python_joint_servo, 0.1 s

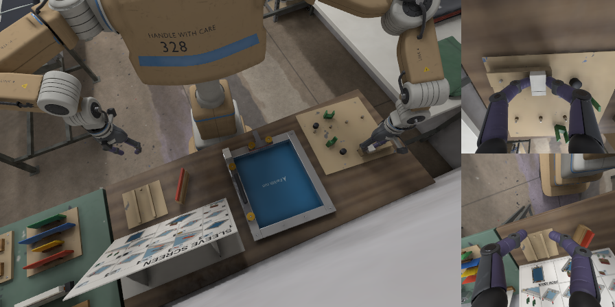R joints 93 54 -98 138 -85 -4 93, 263 -305 162, 0 0 -100, 15 99 0, 37, tips 0 -27 146, 0 26 146. L joints 87 56 -124 64 -55 14 -161, 380 544 49, 0 0 -100, 11 -99 0, 20, tips 0 19 145, 0 -18 145. Torso joints 630. Base. Camera 653 23 836, -42 1 -91, 19 98 -7
right.servo_j([1.616, 0.944, -1.711, 2.410, -1.481, -0.069, 1.615])
right.gripper.move(0.037)
right.move_thumb(0.000, -0.027, 0.146)
right.move_index(0.000, 0.026, 0.146)
left.servo_j([1.520, 0.982, -2.171, 1.115, -0.960, 0.239, -2.815])
left.gripper.move(0.020)
left.move_thumb(0.000, 0.019, 0.145)
left.move_index(0.000, -0.018, 0.145)
torso.move(0.630)
base.move(0.000, 0.000, 0.000)

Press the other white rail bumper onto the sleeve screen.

right.move_index(0.000, 0.027, 0.147)
left.servo_j([1.544, 0.992, -2.170, 1.135, -0.980, 0.233, -2.814])
left.gripper.move(0.005)
left.move_thumb(0.000, 0.001, 0.138)
left.move_index(0.000, 0.007, 0.134)
